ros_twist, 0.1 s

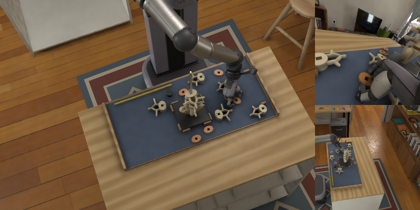R 494 86 793, 39 24 -89, 52 -85 0, 21, tips 14 15 90, 14 61 91, 6 36 62, -8 33 55. Base. Camera 1181 -386 2475, -43 8 -90, 33 94 -7

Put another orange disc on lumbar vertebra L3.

twist: {linear: {x: 0.005, y: -0.002, z: 0.001}, angular: {x: 0.00, y: 0.00, z: 0.00}}
gripper: {position: 0.001}
thumb: {thumb_x: 0.001, thumb_y: -0.019, thumb_z: -0.003}
index: {index_x: 0.000, index_y: 0.000, index_z: 0.000}
middle: {middle_x: 0.000, middle_y: 0.000, middle_z: 0.000}
ring: {ring_x: 0.000, ring_y: 0.000, ring_z: 0.000}
cmd_vel: {linear: {x: 0.000, y: 0.000}, angular: {z: 0.00}}
